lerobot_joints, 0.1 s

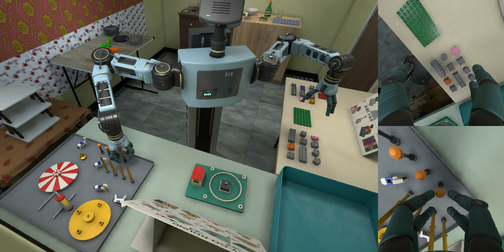R joints 74 122 -95 133 84 -71 -92, 238 -453 851, 0 0 -100, -24 97 0, 23, tips 18 -19 131, 19 20 131, -19 20 131, -19 -20 131. L joints 85 142 -77 131 -80 94 13, 168 504 977, 0 -1 -100, 92 39 0, 112, tips 19 66 131, 19 -66 131, -19 -66 131, -19 66 131. Torso joints 655. Base. Camera 838 -254 1575, -72 12 -69, 16 99 1
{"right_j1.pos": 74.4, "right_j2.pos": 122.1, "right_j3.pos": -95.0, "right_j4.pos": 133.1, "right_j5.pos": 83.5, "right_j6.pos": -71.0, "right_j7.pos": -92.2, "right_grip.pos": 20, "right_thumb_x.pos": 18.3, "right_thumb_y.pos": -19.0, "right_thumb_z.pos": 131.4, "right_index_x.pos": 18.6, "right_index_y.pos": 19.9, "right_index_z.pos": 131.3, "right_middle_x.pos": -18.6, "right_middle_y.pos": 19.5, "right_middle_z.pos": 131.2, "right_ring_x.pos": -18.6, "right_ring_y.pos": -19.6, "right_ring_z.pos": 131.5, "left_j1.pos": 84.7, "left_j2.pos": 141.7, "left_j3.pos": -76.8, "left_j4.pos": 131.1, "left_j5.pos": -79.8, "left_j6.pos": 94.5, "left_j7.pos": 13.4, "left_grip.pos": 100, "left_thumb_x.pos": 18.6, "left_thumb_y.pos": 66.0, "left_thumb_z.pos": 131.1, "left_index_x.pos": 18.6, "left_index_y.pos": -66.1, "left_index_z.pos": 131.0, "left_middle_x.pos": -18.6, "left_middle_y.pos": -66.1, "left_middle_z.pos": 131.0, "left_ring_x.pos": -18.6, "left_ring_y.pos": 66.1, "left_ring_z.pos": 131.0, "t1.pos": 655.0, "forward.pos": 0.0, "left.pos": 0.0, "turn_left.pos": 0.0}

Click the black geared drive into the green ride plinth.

{"right_j1.pos": 74.4, "right_j2.pos": 122.1, "right_j3.pos": -95.0, "right_j4.pos": 133.0, "right_j5.pos": 83.5, "right_j6.pos": -71.0, "right_j7.pos": -92.3, "right_grip.pos": 12, "right_thumb_x.pos": 18.3, "right_thumb_y.pos": -13.1, "right_thumb_z.pos": 131.4, "right_index_x.pos": 18.6, "right_index_y.pos": 14.4, "right_index_z.pos": 131.3, "right_middle_x.pos": -18.6, "right_middle_y.pos": 14.6, "right_middle_z.pos": 131.2, "right_ring_x.pos": -18.6, "right_ring_y.pos": -13.8, "right_ring_z.pos": 131.4, "left_j1.pos": 84.7, "left_j2.pos": 141.7, "left_j3.pos": -76.8, "left_j4.pos": 131.1, "left_j5.pos": -79.8, "left_j6.pos": 94.5, "left_j7.pos": 13.4, "left_grip.pos": 100, "left_thumb_x.pos": 18.6, "left_thumb_y.pos": 66.1, "left_thumb_z.pos": 131.0, "left_index_x.pos": 18.6, "left_index_y.pos": -66.1, "left_index_z.pos": 131.0, "left_middle_x.pos": -18.6, "left_middle_y.pos": -66.1, "left_middle_z.pos": 131.0, "left_ring_x.pos": -18.6, "left_ring_y.pos": 66.1, "left_ring_z.pos": 131.0, "t1.pos": 655.0, "forward.pos": -0.1, "left.pos": -0.2, "turn_left.pos": 0.0}
